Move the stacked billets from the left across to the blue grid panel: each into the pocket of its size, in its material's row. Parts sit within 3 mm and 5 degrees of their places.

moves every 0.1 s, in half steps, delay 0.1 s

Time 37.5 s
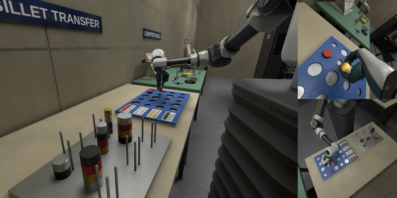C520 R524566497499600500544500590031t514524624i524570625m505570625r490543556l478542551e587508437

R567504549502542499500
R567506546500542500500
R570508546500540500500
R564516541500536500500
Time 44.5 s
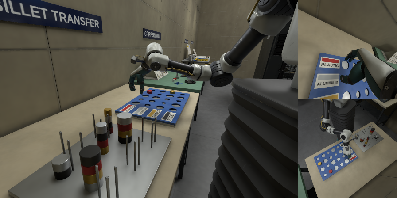C520 R485557438500600500427500568056t515511624i524582625m506582625r490540566l478539559e580531416

R462488430500460500500
R462488430500458500500
R464486429500458500500
R466486428498460501500
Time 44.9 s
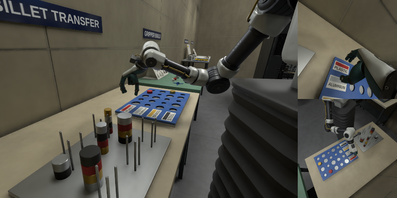C520 R477556425500600500411500545056t515511624i524582625m506582625r490540566l478539559e573536407

R466488428498460501500
R467488427500460500500
R467488427500458500500
R469486425500458500500
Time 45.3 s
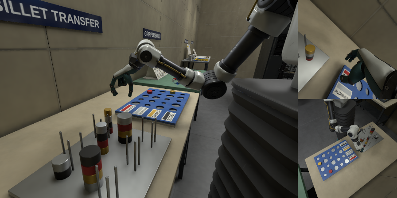C520 R470554411500600500402500519056t515511624i524582625m506582625r490540566l478539559e565538398

R470488427498460501500
R471488426498460501500
R473488424500458500500
R474486426500458500500
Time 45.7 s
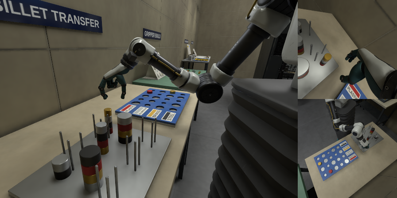C520 R464552397500600500400500491056t515511624i524582625m506582625r490540566l478539559e557539388

R473486424500460500500
R475488423498460501500
R476492422498460501500
R477494423500458500500
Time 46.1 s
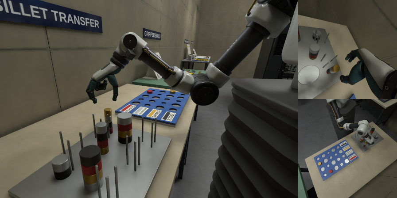C520 R458550382500600500407500464056t515511624i524582625m506582625r490540566l478539559e549537379

R477496423500458500500
R479496422500458500500
R481498421500460500500
R481498421500460500500
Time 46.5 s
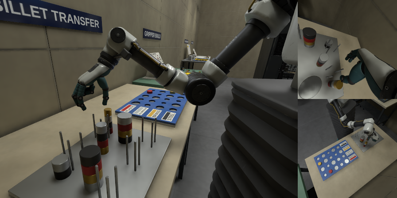C520 R454550369500600500419500441056t515511624i524582625m506582625r490540566l478539559e543534372

R482498420498460501500
R484498418498458501500
R485500420500460500500
R484508418500460500500
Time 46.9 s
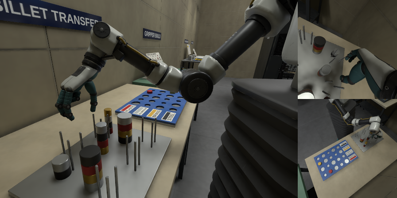C520 R449551351500600500441500419056t515511624i524582625m506582625r490540566l478539559e534526360

R485518420500460500500
R486534422498460501500
R490544426500464503500
R493554439500472503500
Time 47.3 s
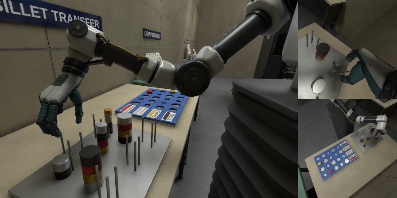C520 R446556336501600500465500406056t515511624i524582625m506582625r490540566l478539559e528519353

R495554455500480500500
R498542478500490500500
R501524492
R502512499
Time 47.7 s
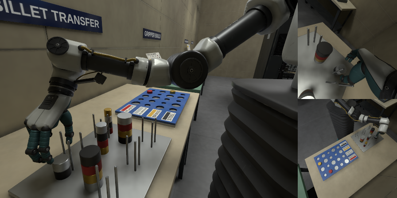C520 R445566329501600500477500403056t515511624i524582625m506582625r490540566l478539559e525515351

hold
R502500499
hold
hold
hold
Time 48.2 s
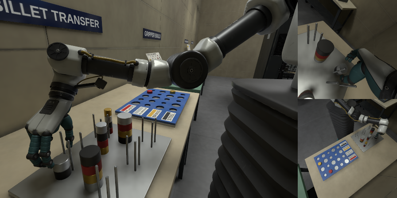C520 R444567329500600500477500403056t515511624i524582625m506582625r490540566l478539559e525516351

hold
R503498500
R504498502
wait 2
R502498499
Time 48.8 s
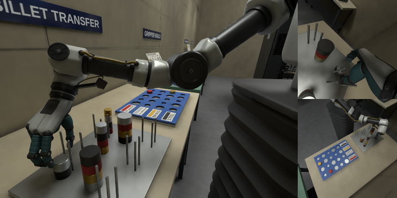C520 R445568329500600500477500403056t515511624i524582625m506582625r490540566l478539559e526516352

hold
R500504497t500511500i500489500m500490500
R502516496t500512500i500488500m500488500
R502524496t500512500i500488500m500488500
R502522496t500503500i499498500m500499500
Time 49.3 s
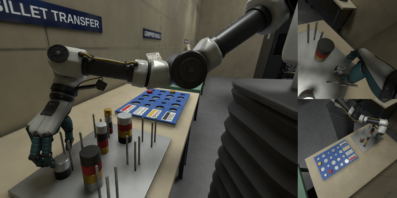C520 R445570329500600500477500403037t515521625i524573625m506573625r490540566l478539559e525515352

R500514497t500509498i499495499m500497499r500501498l501500499
Rt501511498l501500498
Rt501513497i500493498m500494498r500500497
Rt501513497i499492498m500493498r500500498l500500498
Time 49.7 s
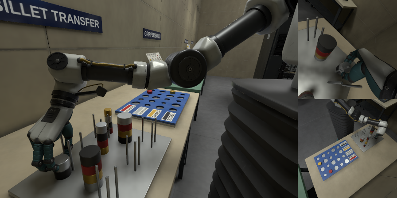C520 R444573329500600500477500403033t515523624i524571625m507571625r490540563l479539557e525515352

Rt501514497i499491499r500500498
Rt501515497i499491499m499493499l500500498
R503488498t501517496i499491498m499492498r499501498
R503466498
R502436499t502519495i499490497l500501499
R502406499t502520495i499489498m500491498
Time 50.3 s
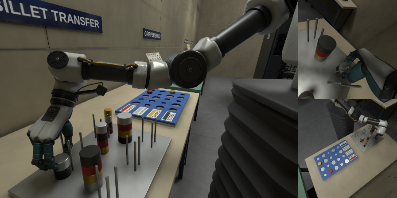C520 R444569329500600500477500403033t515523624i524570625m506570625r490541561l479540555e525516351

R504398502t502521494m500491497r500500499
R509406508t502522494i498488497m500490497
R518428529500502500500t502523493r500500499l500500499
R531452562500504500500t502524493i498487496m500489496r500501499
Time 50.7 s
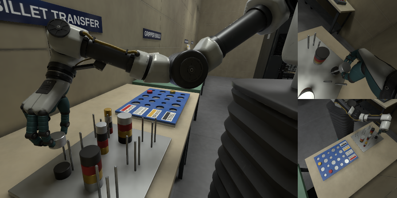C520 R445551330500600500477500403032t515523624i524570626m506570625r490541560l478540555e526516351

R541470590500506500500t503525492i498486496r500501498
R548484602500506497500t503526492m500488496l501500499
R549490604500508497500t503527491i498485496
R551496605500508497500t503528491m500487495r500500499l500501499
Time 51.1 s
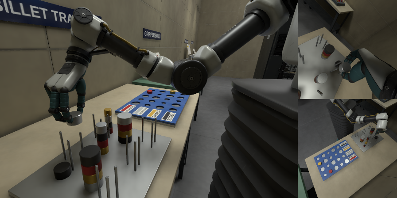C520 R453546348500600500473500404032t515523624i524570625m506570625r490542559l478540553e531524364

R549496604500508500500t503529490i498484496l500501499
R549498604500506500500t503530490m499486495r500501498l500501499
R549498604500506500500t503531489l500500499
R549498604500508497500t503529490l500500499
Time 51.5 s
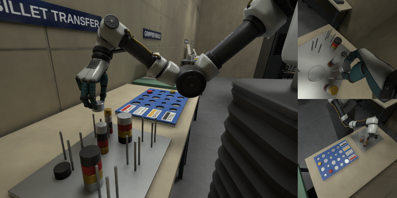C520 R463546369499600500468500405032t515524624i524570625m506570625r490543557l478541552e540530383

R548500602499508498500t503527491m500487495
R548508602500508500500t503526492i498485496m500488496
R548518602500508500500t503525492r500500499
R548522602500508500500t503524493i498486496m500489496
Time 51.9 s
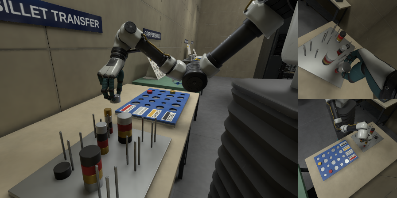C520 R471547387500600500463500407032t515524624i524570625m506570625r490543557l478541551e549529400

R548524602500506500500t502524493
R547524601500506500500
R547524601500508500500
R548524599500508500500
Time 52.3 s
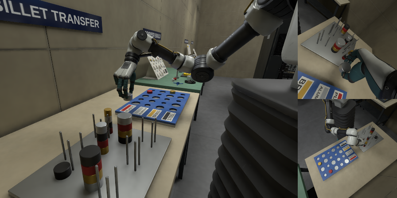C520 R482553410500600500458500409032t515523624i524570625m506570625r490543556l478541551e567520424

R550524601500508500500
R547524601500508500500
R547522601502508499500
R547524601502506499500
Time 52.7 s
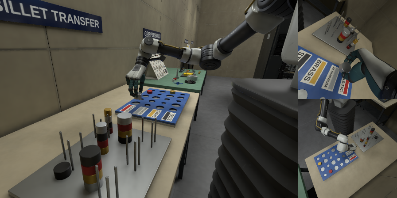C520 R491559430500600499453499411032t515523624i524570625m506570625r490543556l478541551e578508436

R547524601500506500500
R547524601500508500500
R547526601501508502500
R547530601502508499500
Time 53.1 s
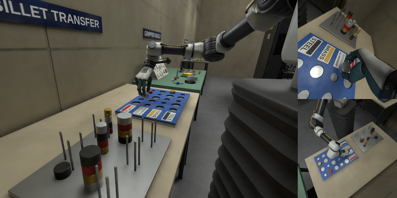C520 R500564451500600500449500414032t515523624i524570625m506570625r490543556l478541551e580501440

R541532587502506499500
R534536568502504499500
R522534541
R511526517500502500500
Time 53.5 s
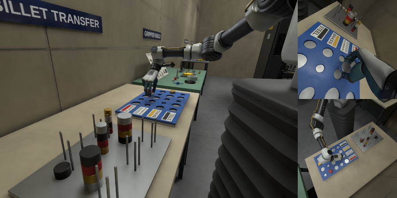C520 R508572468500600500446500416032t515523624i524570625m506570625r490543556l478541551e574504438

R503514500
R502506496
hold
hold
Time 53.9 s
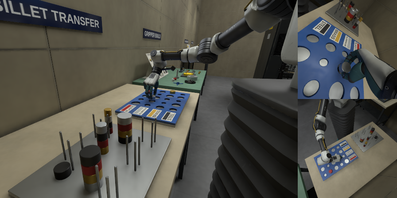C520 R509575469500600499445499416032t515523624i524570625m506570625r490543556l478541551e572505436

hold
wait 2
R502494493
hold
hold
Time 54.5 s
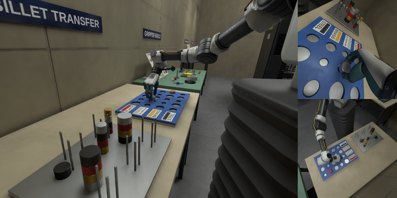C520 R509575469500600500445500416032t515523624i524570625m506570625r490543556l478541551e573505437

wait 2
R502496496
R502498496
R502504496
R502506496
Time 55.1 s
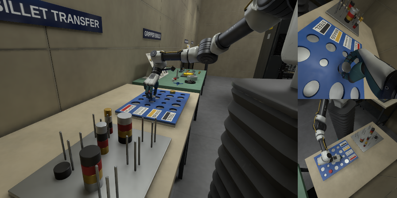C520 R508576469500600500445500416032t515523624i524570625m506570625r490543556l478541551e572506436

R503508495
R503506495
R502506496
R502506496t503525492
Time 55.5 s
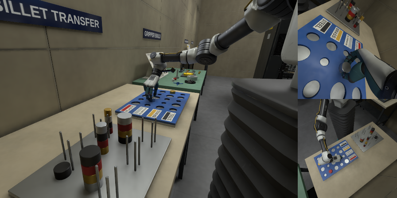C520 R509578469500600500445500416032t515523624i524570625m506570625r490543556l478541551e570507435

R502502496
hold
Rt503527492i498485496m500488496
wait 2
Rt502518495i498490497m500492497
Rt500504499i500498499m500498499
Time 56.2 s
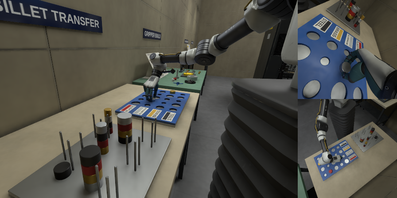C520 R509579469500600500445500416032t515523624i524570625m506570625r490543556l478541551e569507435

Rt500498500i500502500m500502500
R502490496t500497500i500504500m500504500
R502472496t500493500i500506500m500507500r500500501l500500501
R501452492t500488500i500512500m500512500r500500503
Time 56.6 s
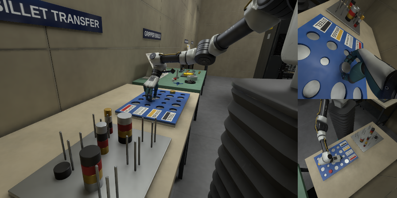C520 R508578469500600500445500416040t514519624i524574625m506574625r490543556l478541551e570506435

R488444472500504500500t500491500i500509500m500508500r500499503l501498505
R470446447500508500500i500505500r500498507l501499503
R452456421500514500500t501500500r500499504l501497504
R443464410500516500500r500500504l501498503
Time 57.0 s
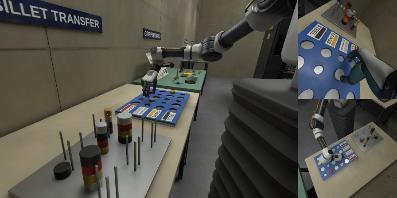C520 R503568461500600500441500419057t514511624i524583625m506582625r490541562l478540555e579502440

R437470405500516500500r500500502l501499503
R434472404498516501500r500500502
R434474401498518501500r500500502
R437476405500518500500r500500502l500500501
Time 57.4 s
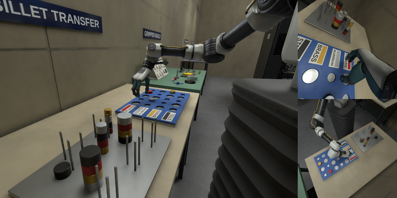C520 R490563442500600500432500426056t515511624i524582625m506582625r490541565l479539558e579507437

R437476405501516502500r500499501
R436476403501516502500r500499501
R436474403500516500500l500501501
R434474404500518500500
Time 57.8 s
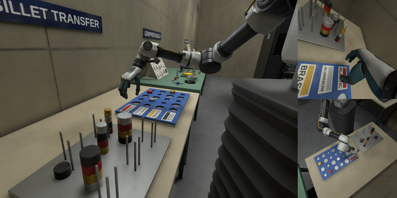C520 R477559424500600500424500434056t515511624i524582625m506582625r490540566l479538559e571520426

R435476406500518500500
R437476405500516500500
R437474405501516502500
R437474405501516502500
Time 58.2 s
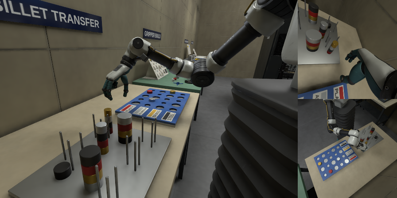C520 R464554406500600500417500444056t515511624i524582625m506582625r490540566l479539560e557530407

R437476405501516502500
R437474405500516500500
R438474403500516500500
R438474403500516500500
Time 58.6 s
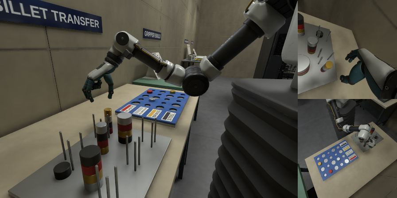C520 R451550387500600499411500454056t515511624i524582625m506582625r490540566l479539560e543531385

R438476403501518502500
R438474406501518502500
R438478406501516502500
R439482408501516502500
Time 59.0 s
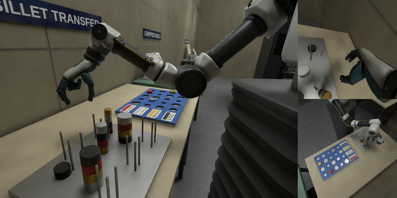C520 R438546369500600499407500464056t515511624i524582625m506582625r490540566l479539560e532525366

R449496420501514502500
R461506439501510502500
R480508465501506502500
hold
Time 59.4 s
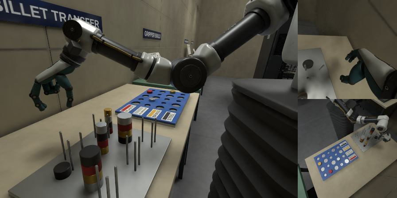C520 R429547356500600500404500471056t515511624i524582625m506582625r490540566l479539560e527519356

hold
R503496500500500500500
hold
hold
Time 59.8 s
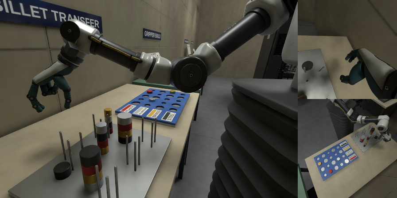C520 R429547356500600500404500471056t515511624i524582625m506582625r490540566l479539560e527519355

R502498496 B499503499
B496511497
B492522494
B489532491
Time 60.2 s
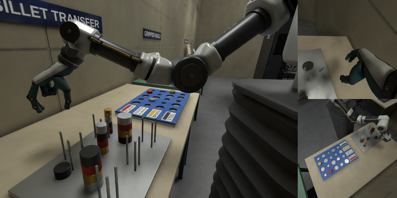C520 R430547354500600500404500472056t515511624i524582625m506582625r490540566l479539560e529519351

B486541488
B484546487
B483549487
B484547487
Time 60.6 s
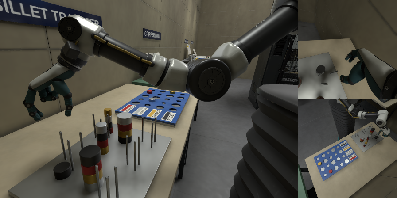C520 R438546339500600500403500476056t515511624i524582625m506582625r490540566l479539560e536519335

B485543487
B488536489
B491526493
B495514496
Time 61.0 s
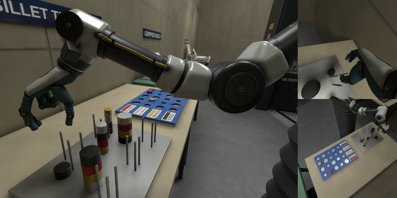C520 R444546329500600500402500479056t515511624i524582625m506582625r490540566l479539560e542519322

hold
hold
hold
hold
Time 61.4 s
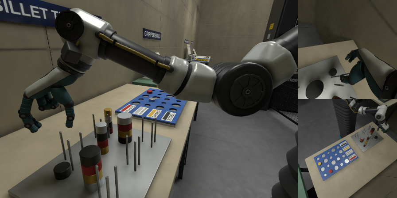C520 R444547330500600500402500479056t515511624i524582625m506582625r490540566l479539560e542519321

hold
hold
hold
hold
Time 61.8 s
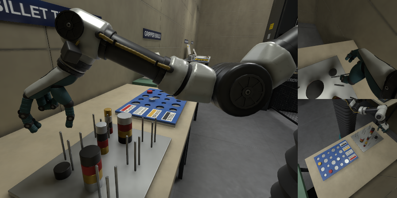C520 R444547329500600500402500479056t515511624i524582625m506582625r490540566l479539560e542519321

hold
hold
hold
hold
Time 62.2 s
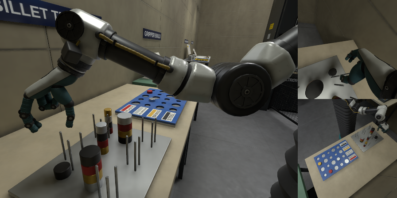C520 R444547329500600500402500479056t515511624i524582625m506582625r490540566l479539560e542519321

hold
hold
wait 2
R505516496
R507534492
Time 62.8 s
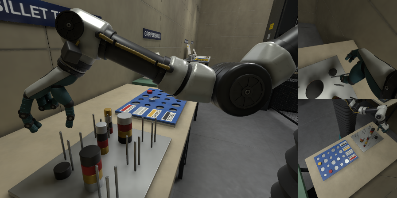C520 R444547329500600500402500479056t515511624i524582625m506582625r490540566l479539560e542519321

R508548491
R507542492
R506538495500502500500
R502532496
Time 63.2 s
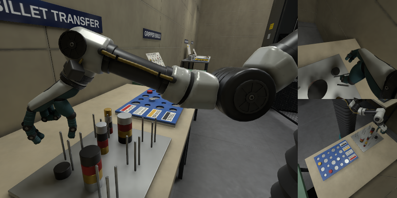C520 R445556328500600500402500479056t515511624i524582625m506582625r490540566l479539560e545522320

R500530497
R503530498
R504528499
R503528498
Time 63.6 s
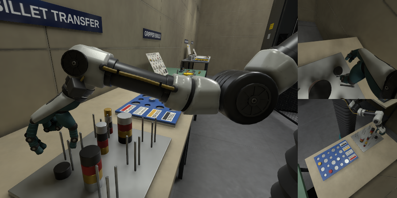C520 R445563328500600500402500480056t515511624i524582625m506582625r490540566l479539560e546523320

R502528499
R502528499
R502526499
R500526497
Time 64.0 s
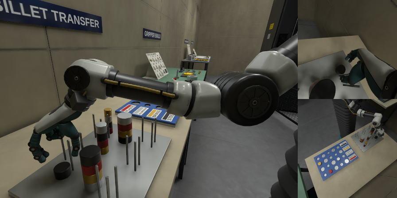C520 R445569328500600500402500480056t515511624i524582625m506582625r490540566l479539560e546524321

R503524498
R502516499
R503510498
R500504497
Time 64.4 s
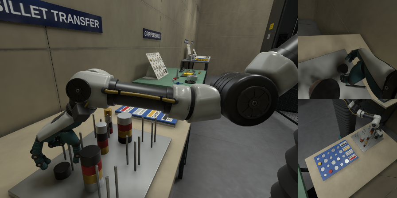C520 R445574328500600500402500480056t515511624i524582625m506582625r490540566l479539560e547524321

hold
hold
R503496498
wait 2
R503510498t500512500i500488500m500489500
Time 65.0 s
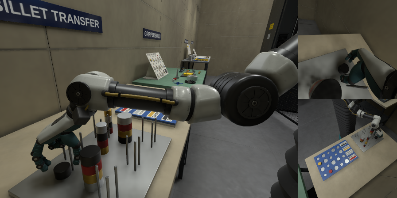C520 R445574328500600500402500480056t515511624i524582625m506582625r490540566l479539560e547524321

R504522499
R504526499t500512500i500488500m501488500
R502516499t500503500m501501500
R502510499t500498500i499500500m501500500
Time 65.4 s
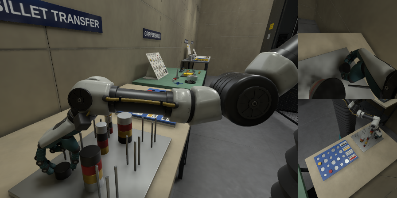C520 R446578328500600500402500480035t515522624i524570625m506573625r490540566l479539560e547524321

Rt501515496i499493498m499492497r500500498l500500498
Rt502529491i498486496m499485495r500500497
Rt502526492i498487497l501500497
Rt502529490i498486496m500485495r500500497
